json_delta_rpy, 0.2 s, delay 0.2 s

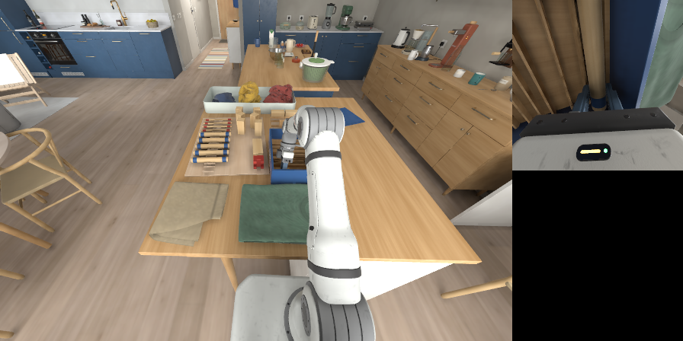R 625 54 892, -41 10 -91, -91 -5 41, 29. Base. Head 3 46. Camera 5 154 1542, 70 3 -72, 5 -100 0

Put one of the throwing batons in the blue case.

{"arm": {"position": {"x": 0.0, "y": 0.0, "z": -0.7}, "grip": 0.00}}
